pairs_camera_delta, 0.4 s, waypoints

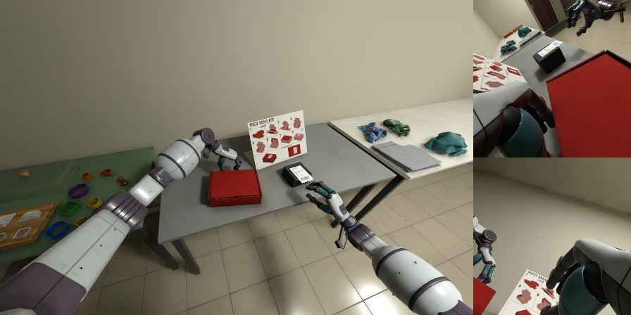R 357 168 765, -56 -29 78, -13 -90 -42, 30, tips 21 33 153, 30 83 155, 6 83 154. L -41 69 910, 1 77 64, -98 13 -14, 47, tips 21 -24 153, 29 -92 155, 6 -92 155. Base. Head 0 42. Camera 1518, 0 -74 -67

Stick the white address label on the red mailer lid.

R: position x=+51 y=-16 z=+48 rotation rx=+9.5 ry=-5.4 rz=+2.2 grip=+1 thumb thumb_x=+0 thumb_y=+0 thumb_z=+0 index index_x=+0 index_y=-1 index_z=-1 middle middle_x=+0 middle_y=+1 middle_z=+0 | L: position x=+0 y=+0 z=+0 index index_x=+1 index_y=+1 index_z=+0 middle middle_x=+0 middle_y=-1 middle_z=+0 | base forward=+0 left=+0 turn_left=+0.0
